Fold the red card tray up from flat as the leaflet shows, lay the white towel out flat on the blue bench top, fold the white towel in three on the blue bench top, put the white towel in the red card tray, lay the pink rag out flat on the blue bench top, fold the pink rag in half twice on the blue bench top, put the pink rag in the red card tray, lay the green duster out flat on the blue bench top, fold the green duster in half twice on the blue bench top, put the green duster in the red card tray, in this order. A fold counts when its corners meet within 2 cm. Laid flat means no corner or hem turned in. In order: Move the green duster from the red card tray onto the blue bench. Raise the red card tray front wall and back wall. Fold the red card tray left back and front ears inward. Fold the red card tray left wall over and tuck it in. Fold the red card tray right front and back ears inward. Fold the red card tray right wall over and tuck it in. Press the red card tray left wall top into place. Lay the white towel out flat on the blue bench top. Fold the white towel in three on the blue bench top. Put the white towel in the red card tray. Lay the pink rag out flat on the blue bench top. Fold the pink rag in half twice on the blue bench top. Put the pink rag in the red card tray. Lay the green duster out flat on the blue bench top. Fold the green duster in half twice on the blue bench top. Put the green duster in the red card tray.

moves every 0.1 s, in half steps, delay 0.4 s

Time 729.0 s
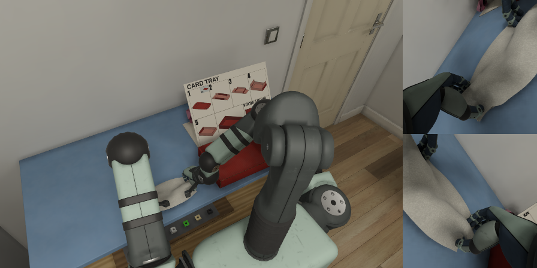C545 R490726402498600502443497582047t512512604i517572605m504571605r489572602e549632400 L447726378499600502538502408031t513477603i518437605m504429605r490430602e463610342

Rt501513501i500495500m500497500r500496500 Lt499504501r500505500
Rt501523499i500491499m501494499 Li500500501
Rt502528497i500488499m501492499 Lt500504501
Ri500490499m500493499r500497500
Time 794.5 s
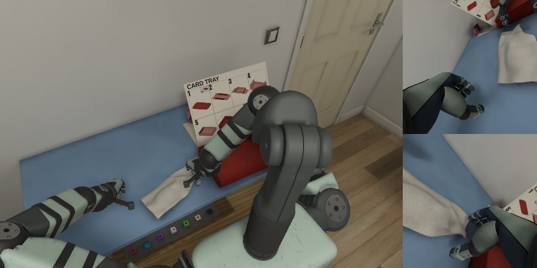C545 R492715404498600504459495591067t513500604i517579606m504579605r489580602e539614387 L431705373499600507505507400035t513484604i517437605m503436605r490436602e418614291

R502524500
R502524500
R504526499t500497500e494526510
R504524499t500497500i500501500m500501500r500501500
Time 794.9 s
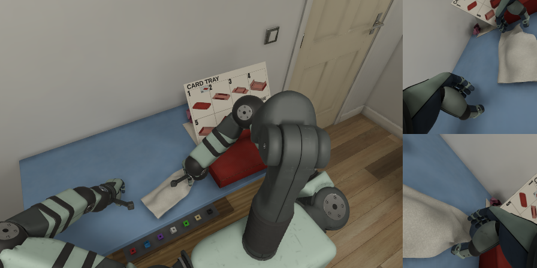C545 R488720406499600505473495596055t513507605i517575606m504576605r489577602e533619385 L431705373499600507506507400035t513484604i517437605m503436605r490436602e418614291

R504514499t500496500i500503500m500503500r500502500
R503506497t500498500i500502500m500502500
R505506495t500494500i500506500m499506501r500504500
R505504495t500496500i500503500m499504501r500501500
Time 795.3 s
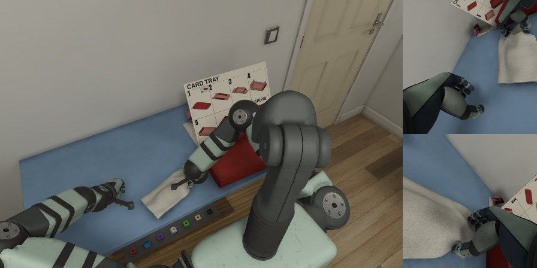C545 R488726406498600505472495596059t513504605i517576606m504576605r489576602e531624386 L431705373499600507505507400035t513484604i517437605m503436605r490436602e418614291

R505504495t500492499i500506499m499507500r500504500
R505504497i501504499r500502500
R505504495t500490499i501508499m500508500r500506500
R505504495t500493499i501504499m500504500r500502500
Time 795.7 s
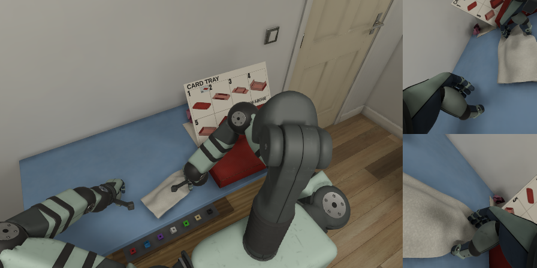C545 R488726406498600505472494596066t513501605i517579606m503579605r489580603e531624386 L431705373499600507506507400035t513484604i517437605m503436605r490436602e418614291

R504504493t500492498i500505499m500506500r500504500
R506502492t501492497i500506498m500508499r500506499
R508490492i500505499m500508499
R508476490t501495497i499500500m500506499
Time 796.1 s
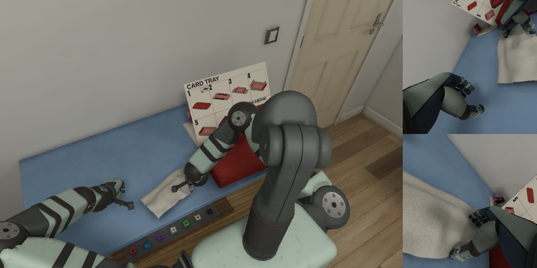C545 R488726405498600505472495596080t512493604i518587605m503586605r489584603e531624386 L431705373499600507505507400035t513484604i517437605m503436605r490436602e418614291

R508466490t500502501i500497501m501500500
R506462490t500504502m500496501
R506462490m500495501
R506466492
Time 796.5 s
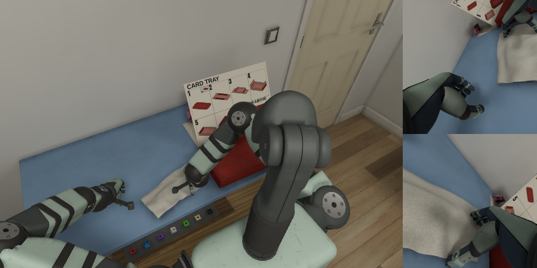C545 R489725404498600505472495596080t513485601i518592603m503594604r489590602e531622386 L431705373499600507505507400035t513484604i517437605m503436605r490436602e418614291

R505480497t500502501
R504494499
hold
hold
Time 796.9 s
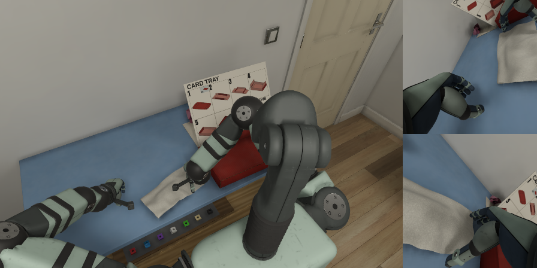C545 R490717402498600505472495596080t513488603i518589604m503591605r489590602e534616384 L431705373499600507505507400035t513484604i517437605m503436605r490436602e418614291

R510494498500486500500t500502500i500495501m500498500r501497500 L532502496500484500500t500499500i500501500m500501500r500501500
R515490500500474500500t500505501i500493501m500494500r501494500 L562506493498470499500t500496500i500502500r500502500
R520488505498470500500t499508501i500492501m500491500r500491500 L575504494498466500500t500499500i500501500
R520488505498470500500t499509501i500493500m500490500 L571504495498466500500t500497500i500501500r500502500
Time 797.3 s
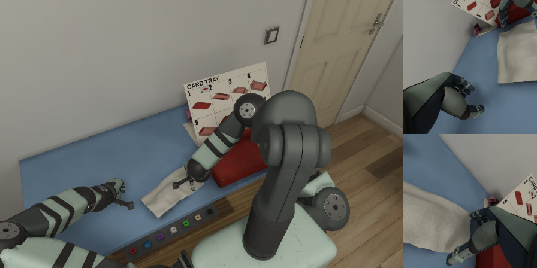C545 R490716402498600505472495596080t513489603i518589604m503590605r489590602e534615384 L431705373499600507506507400035t513484604i517437605m503436605r490436602e418614291

R517490502500470500500t500511500i500495500m500489500r500493500 L562510493498470499500t501491498i500505499m500503500
R512492499500470500500t500511500i500494500m500489500r500493500 L555516490498472499500t500499500i500502500r500502500
R510494498498472499500t500511500i500494500m500489500r500491500e554504526 L551518489498472499500t500496499i500502500m500501500
R512498499498474500500t500505500i500493500m500495500r500490500 L549516492498474499500t500493499i500504500m500502500
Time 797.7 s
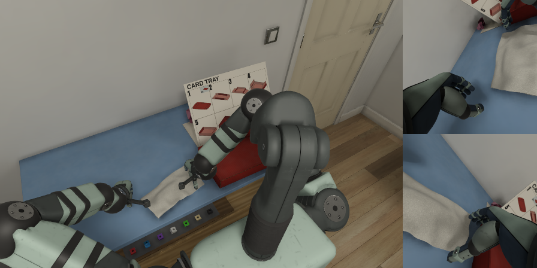C545 R493714402498600504455496589074t513496604i518581605m503583605r490583602e544612388 L443706372498600506526506404032t513482605i517439605m503437605r490438602e427607306

R514502497500476500500t500505500i500492500m500495500r500489500 L550514494500474500500t500501500i500499500m500499500r500501500
R511504495500476500500t500505500i500491500m500494500r500494500 L548514492500474500500t500497500i500502500m500502500
R511504495500476500500t500508500i500489500m500491500r500495500 L530508495500484500500t500506501i500498500m500501500
R509502496500478500500t500509500i500495500m500495500r500495500
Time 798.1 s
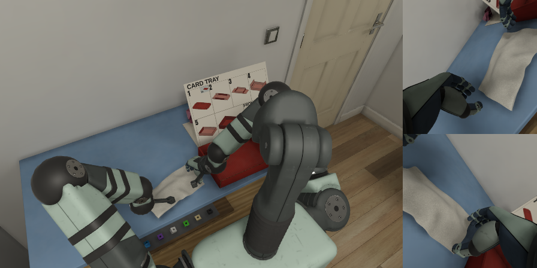C545 R495713403498600503437496577051t513508605i518574605m503570605r489574602e555611393 L455710370498600503546504411025t513478604i517441605m503440605r490440602e445603325

R503500495500486500500t500503500i500495500m500495500 L499500496
Rt500503500i500497500r500495500
Rt500502500m500499500
Rt501511498i500494499m500497499
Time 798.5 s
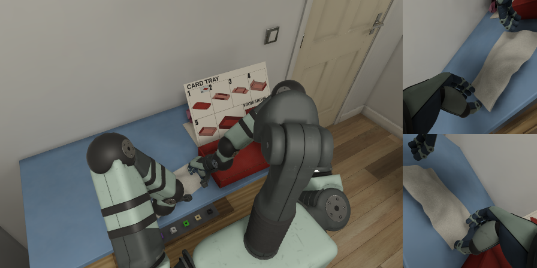C545 R498714402497600502424496564035t513515605i518562605m503563605r490565602e563613396 L463712370497600503558504418023t513477604i517442605m503441605r490441602e458603334

Rt500502500i500499500m500499500
Ri500501500
R500498498
L499498496
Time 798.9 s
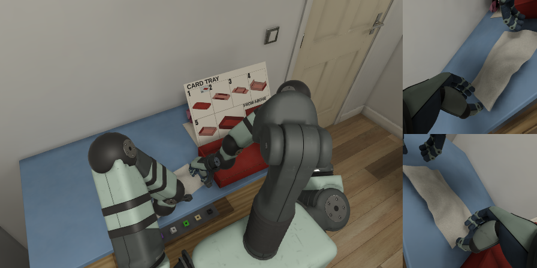C545 R498714402497600502421496561028t513519605i518559605m504560605r490560602e564613397 L463712369498600503558504418026t513480604i517441605m503441605r490441602e458603334

Rt500499500
hold
hold
R501514496500502500500t500499500m500501500r500501500 L504518501i500499500m500499500r500499500
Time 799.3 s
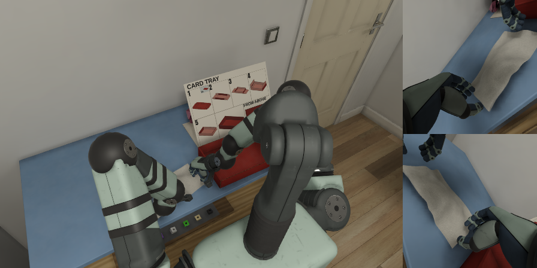C545 R498714402497600502421496561025t513521605i518559605m504559605r490559602e564613396 L463712369498600503558504418026t513480604i517441605m503441605r490441602e458603334

R502530493500504500500t500498500i500501500 L507536502t500501500e499536529
R502536491500504500500 L505544505
R500534492500504500500t500499500m500501500 L503542503
R500526494 L504532499t500501500
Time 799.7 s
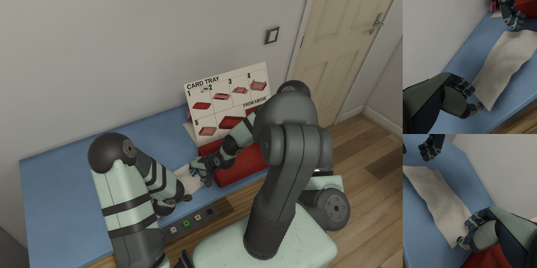C545 R498715402497600502421496562026t513520604i518559605m504559605r490559602e563614397 L463713369498600503558504418026t513480604i517441605m503441605r490441602e458604335

R501520496 L503520497
R501516498 L503514497
R502516500 L501516498
R501516498 L500516500
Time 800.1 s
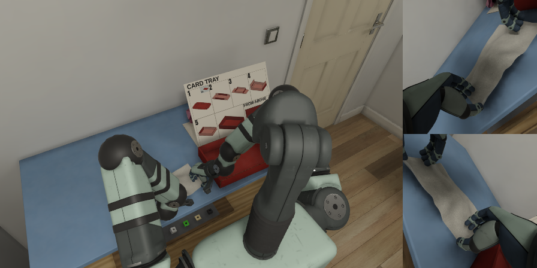C545 R498722401497600502423497564029t512519604i518560605m503560605r490560602e559619398 L464722370498600502558503418028t513481604i517440605m503440605r490440602e459613342

R499516496 L500516500
hold
Rt500502500i500499500m500499500r500499500 Lt500499500m500500501r500501500
Rt501503500m500499500r500496500 Lt500497500m500499501r500504500
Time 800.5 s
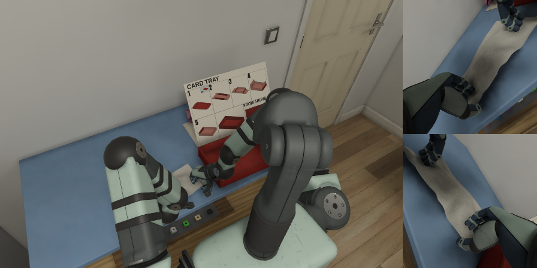C545 R498726401497600502423497564029t512519604i518560605m503560605r490560602e558622400 L464726370498600503558504418028t513481604i517440605m503440605r490440602e460616344

Rt502510498i500495499m500497499r500495500 Lt500491499i500503500m500501501r500505500
Rt502517496i499491498m500495499r500495500 Lt501484496i500507499m500503500
Lt501485496i500508499m500504500r500503500
Rt501513496i500493498m500496499r500497500 Lt501485495i500510497m500505499r500503500
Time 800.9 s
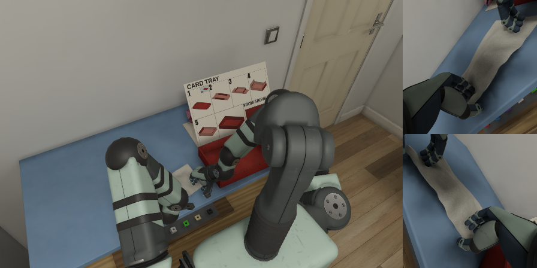C545 R498726401497600502423496564028t512519604i518559605m503560605r490559602e558623400 L464726371497600503558505418027t513481604i517441605m503441604r490441602e460617344

Rt501509498i500494499m500496500r500497500 Lt501490497i500509498m500505500
Rt499487504i501506502m500502502r500503500 Lt500493498r500502500
Ri500509503m500504503 Lt499498500i500504500r500502500
Rt499490503i500506502m500503502r500501500 Lt500495499i500506499m501505500r500503500
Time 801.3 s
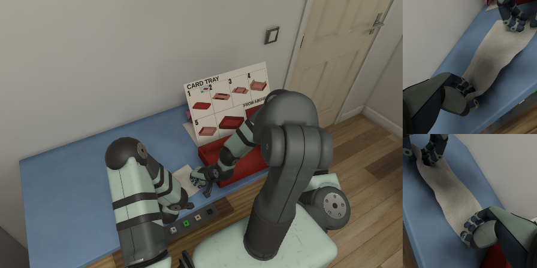C545 R498727401497600502423496564005t514535601i517551603m503555603r490554602e558623400 L463726371497600504558505418009t514467601i517446604m503444604r490446602e460617344

Rt499492502r500500501 L503508495t500496499i500505499
R501504498t500497502i500499501m500499501r500497500 Lt500491497i500507498m501506499r500502500
Rt500503499i500498499r500495500 Li500507498r500502500
Rt501511496i500494498m500497499r500495500 Lt500493497i500506498
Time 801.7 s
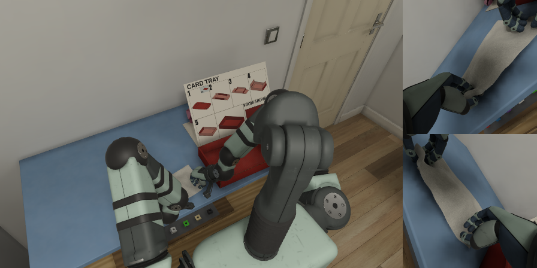C545 R498726401497600502423496564012t513529603i517554605m503554604r490556602e558623400 L464726371497600504558505418006t514466602i517449604m503445604r490448602e460617344

Rt501515495i500492497m500496498r500495500 Lt499495498i500504499m500503500r500502500
Rt501514495i500492498m500496499 Lt500491496i499507498m500504499
L503506495t500490496
Rt501506498i500495499m500498500r500499500 Lt500489496m500505499
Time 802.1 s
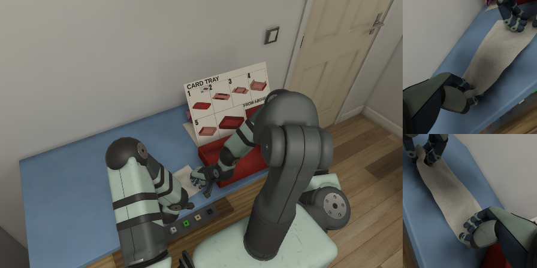C545 R498726401497600502423496564008t513531603i517551604m503553605r490551602e558623400 L464726371497600504558505418003t515465602i518450604m504448604r490451602e460617344

Rt500488505i500505502m500504502r500503500 L503506495i500507498
Rt500494503i500502501m500502501r500499500 Lr500501500
Rt500490504i500503502m500502502r500501500 Lt501489495i500508497m500504499
Rt500495502i500499501m500498501r500498500 Lr500502500
Rt500501500i499500500m500501501r500498500 Lm500505499
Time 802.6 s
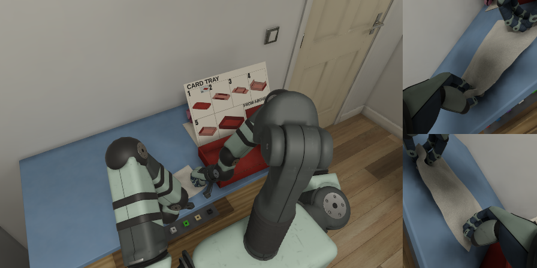C545 R498727401497600502423496564000t513541600i518548604m504548603r490548602e558623400 L464726371497600504558505418002t514465602i517451604m504449603r490452602e460617344

Rt501510496i500496498m500499499r500497500
Rt502516494i500493497m500497499r500497500
Rt502514494
hold
Ri499493497r500499500
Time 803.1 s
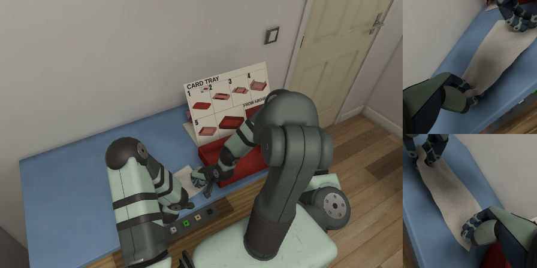C545 R498727401497600502423496564000t513536603i517547604m504548604r490548602e558623400 L464726371497600504558505418001t514464602i517451604m504450604r490454602e460617344

Rt500493503i500501501m500500501r500497500
Rt500495504i500499502m500498502r500495500 Li500508497
Ri500499501r500495500
Rt500501501i500497501m500497501r500495500
Rt500503500i500495499m500495500
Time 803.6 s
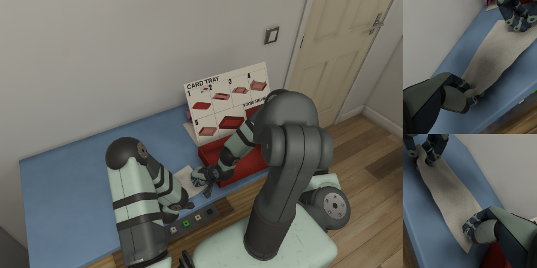C545 R498727401497600502423496564000t513542601i518546604m503547604r490545602e558623400 L464726371497600503558505418001t514465602i517451604m503451604r490454602e460617344

Ri500494499m500495500
Ri500494498m500495500
Ri499494498m500496500
Rt501510497m500498499
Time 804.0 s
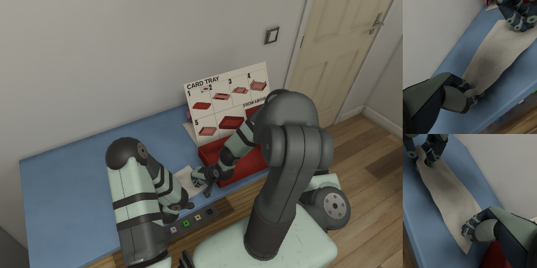C545 R498726401497600503423496564000t512538604i518545606m503545605r489539602e558623400 L464726371497600504558505418001t514465602i517451604m503451604r490454602e460617344

Rt503518494i498491497m500497498 Lt500488495
Rt504524490i498487495m501495497
hold
hold
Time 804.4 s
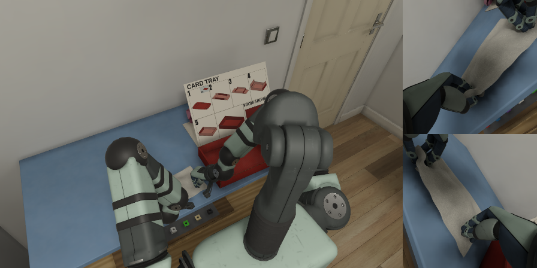C545 R498726401497600503423496564000t512538605i518543606m503540605r489538602e558623400 L464726371497600504558505418001t514465602i517451604m503451604r490454602e460617344

hold
hold
hold
R503494495
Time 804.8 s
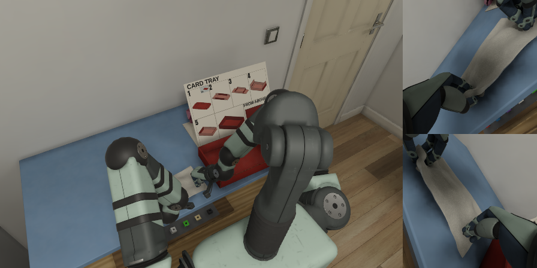C545 R498726401497600503423496564000t510541604i515543605m504540605r489538602e558623400 L464726371497600503558505418001t514464602i517451604m503451604r490454602e460617344

R504484493t505517493i502489496m500496498r500501500
R502476493t503505498i502495498m500501499r500504500
R501474496t502498500i502498499m500501500
R503482495t502493500i500504500m499504500r500506500
R503490497t502497500i501500500m500500501r500501500
R503494497t502495500i500506501m500504500r500503500
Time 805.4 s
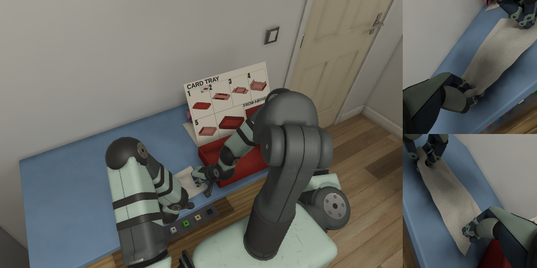C545 R498724400497600502423496564000t511541604i517542605m504540605r489538602e559620399 L464726371497600503558504418001t514464602i517451604m503451604r490454602e460617344

R501494498t501498500i500505501m500501500r500501500
R501492498t501495500i500506500m500505500r500505500
R501494498t501493500i500509500m500507500r500507500
R501496498t501490500i500512500m500510500r500510500
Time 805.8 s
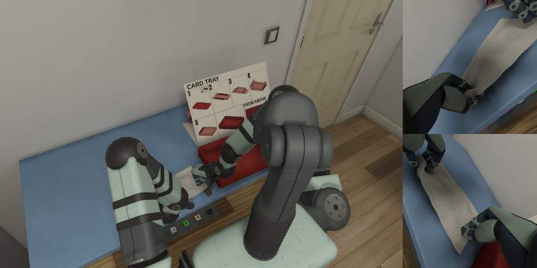C545 R499721400497600502423496564000t511536604i518541605m504542605r489543602e560618398 L464726371497600503558504418001t514464602i517451604m503451604r490454602e460617344

Rt501489501i500512500m500511501r500511500
Rt500488501i500512500m500512501r500512500
Rt500491500m500508500
hold
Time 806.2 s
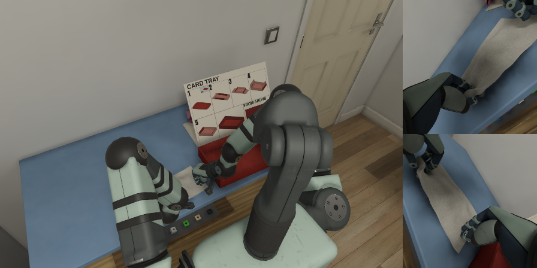C545 R499720399497600502423496564004t512531604i518548605m504548605r489549602e560617397 L464726371497600503558504418001t514464602i517451604m503451604r490454602e460617344

hold
R503516503503514503500
R504530507505526505500e465530507
R501526504505518503500
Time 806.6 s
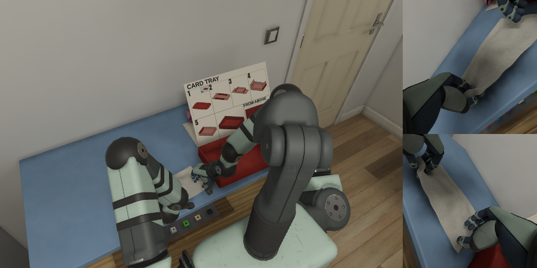C545 R499720399497600502423496564029t512519605i518561606m504560605r489561602e560617397 L464726371497600503558504418001t514464602i517451604m503451604r490454602e460617344

R498518500
R501514498
R503510497
R502506500
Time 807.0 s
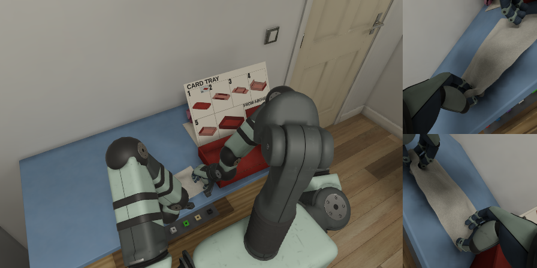C545 R500724401495600505431494572031t512517604i518562606m504561605r489562602e555621398 L464726371497600503558504418001t514464602i517451604m503451604r490454602e460617344

hold
hold
Rt500500501i500498499r500497500
Rt501508499i500494499m500498500r500494500
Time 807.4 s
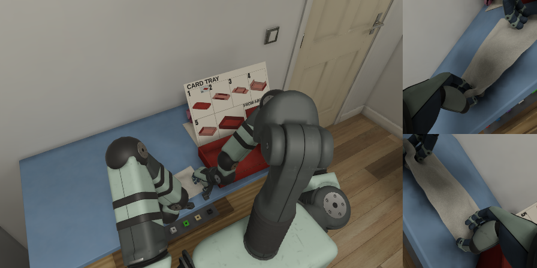C545 R500726401495600505432493573031t512518604i518562606m504561605r489562602e555623399 L464726371497600503558505418001t514464602i517451604m503451604r490454602e460617344

Rt501515497i500491498m500496499
Rt502520495i500490498m500494499r500496500
R500504498t501516495i500491498m500494498r500497500
Rt501510497m500495499r500496500
Rt500500501i500498500m500497500r500496500
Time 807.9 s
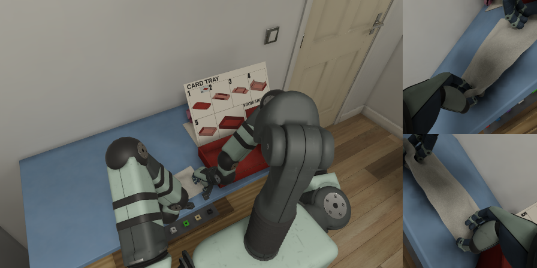C545 R500726401495600505432493573026t513520604i518558605m504560605r489558602e555623399 L464726371497600504558505418001t514464602i517451604m503451604r490454602e460617344

Rt499495503i500501501r500496500
Rt499494503i500502501r500498500
Rt499492502i500504501m500500501r500501500
Rt499492503i500505502m500503502r500503500
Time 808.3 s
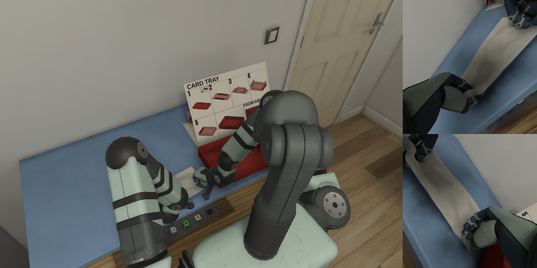C545 R500727401495600505432493573001t514538599i518549603m504554603r489554602e554623399 L464726371497600503558504418001t514464602i517451604m503451604r490454602e460617344

Rt499489503i500505502m500501502r500504500
R501502498t499494502i500501501m500499501r500501500
Rt499499501m500499500r500497500
Rt500508498i500494498m500497499r500495500
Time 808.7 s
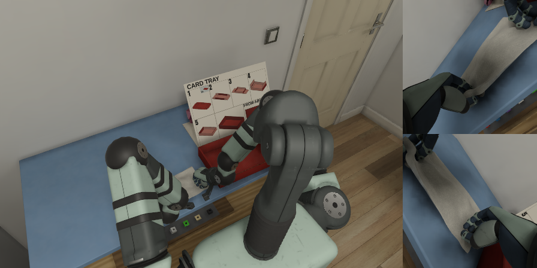C545 R500727401495600506432493573007t514532602i518551604m504554604r489552602e554623399 L464726371497600503558504418001t514464602i517451604m503451604r490454602e460617344

Rt501513495i500491497m500496498
R501504498t501514494i499491497m500495498r500497500
Rt501511496
Rt501507498
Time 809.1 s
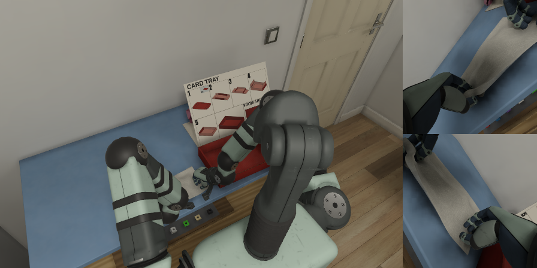C545 R500726401495600506432493573010t513530603i518553605m504554605r489553602e554623399 L464726371497600503558504418001t514464602i517451604m503451604r490454602e460617344

Ri500495498r500499500
Rt499487504i501503502m500502502r500503500
R500500498i501504502r500503500
Rm500502503
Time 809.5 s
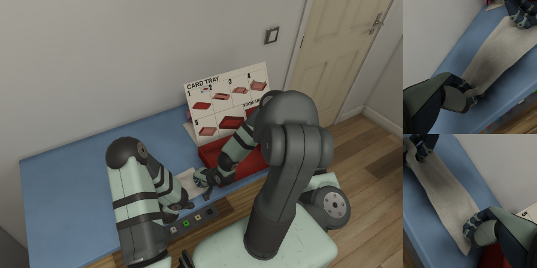C545 R500727400495600505432493573000t513541600i517548603m504549603r489549602e554623399 L464726371497600503558504418001t514464602i517451604m503451604r490454602e460617344

Rt500492503i500505502
Rt500492502m500502502
Rt500492502
R501502498t500490502i500502500m499504501r500501500
R501494498495500497500t500490502
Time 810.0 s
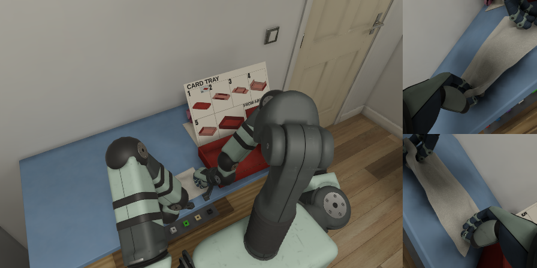C545 R500726400495600506432493573004t513533603i518550605m504550605r489551602e554623399 L464726371497600503558504418001t514464602i517451604m503451604r490454602e460617344

R501486498495500495500t500490502m499505501
R498488500497500497500t500490501i500503500m500506500r500504500
R494494501t500501499i500500499m501501499r500501500
R491498504t500500499i500503499m501502499r500504500
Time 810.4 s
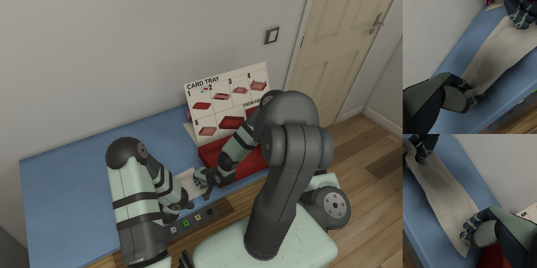C545 R500726400495600505432493573010t513529604i518553606m503551606r489552602e555622399 L464726371497600503558504418001t514464602i517451604m503451604r490454602e460617344

R493498504t500504499i500500499m500499499r500501500
R495498503t500498500i500504500m500503500r500505500
R495500503t500495500i500507500m500506500r500507500
R497506503t500493500i500507500m500507500r500507500
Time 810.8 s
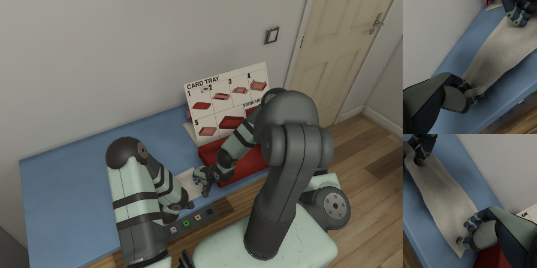C545 R500724401498600503431496573021t513521605i518554605m503556606r489554602e555621398 L464726371497600503558504418001t514464602i517451604m503451604r490454602e460617344

R500510500i500505500r500505500
R501512498
R500514498
hold
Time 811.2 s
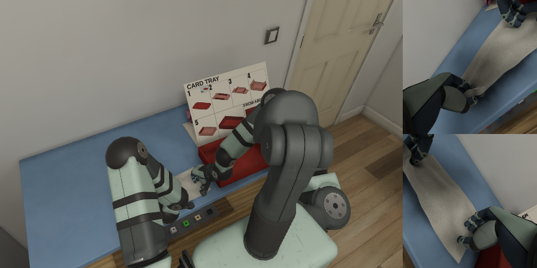C545 R498725402498600503432496573027t513519605i518560605m503559605r489560602e554621398 L464726371497600503558504418001t514464602i517451604m503451604r490454602e460617344

R501510498t500502500r500497500
Rt501509499i500497500m500498500r500494500
Rt502516497i500493499m500496499
Rt502521495i500490498m500494499
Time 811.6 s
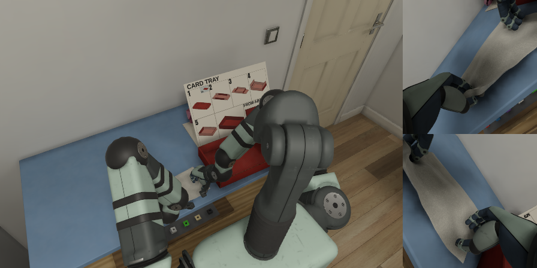C545 R498726402497600503432496573034t512516604i518562605m503563605r489564602e554622398 L464726371497600504558505418001t514464602i517451604m503451604r490454602e460617344

Rt502518496i500491498m500494499r500498500
Rt501509498r500497500
Rt500500501i500497500r500496500
Rt499496502i500500501m500498501r500496500
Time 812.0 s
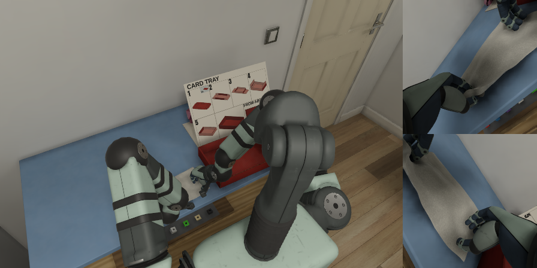C545 R498726402498600503432497573023t513524603i518558605m503561604r489558602e554623398 L464726371497600504558505418001t514464602i517451604m503451604r490454602e460617344

Rt499494502i500501501m500499501r500497500
Rt499494502r500499500
Rt499492502i500503501m500501501r500502500
Rt499490502i500504501m500502501r500505500
